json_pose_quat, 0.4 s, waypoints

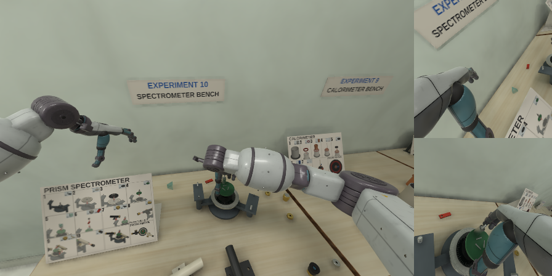R 636 -123 1020, -7 -3 -100, 77 -64 -4, 110, tips 22 -7 153, 30 123 154, 5 124 154. L 664 358 1208, 1 0 -100, -94 34 -1, 119, tips 22 38 135, 30 -153 136, 5 -155 138. Base. Head -3 29. Camera 142 -5 1559, 87 -5 -48, -6 -100 0
{"right": {"position": [0.636, -0.123, 1.020], "rotation": [0.003, -0.905, -0.425, 0.037], "gripper": 0.110, "thumb": [0.022, -0.007, 0.153], "index": [0.030, 0.123, 0.154], "middle": [0.005, 0.124, 0.154]}, "left": {"position": [0.664, 0.358, 1.208], "rotation": [0.003, -0.573, 0.820, -0.002], "gripper": 0.119, "thumb": [0.022, 0.038, 0.135], "index": [0.030, -0.153, 0.136], "middle": [0.005, -0.155, 0.138]}, "base": [0.000, 0.000, 0.000], "head": [-0.056, 0.503]}

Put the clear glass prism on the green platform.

{"right": {"position": [0.634, -0.123, 1.111], "rotation": [0.004, -0.906, -0.422, 0.039], "middle": [0.006, 0.124, 0.154]}, "left": {"position": [0.664, 0.358, 1.207]}}
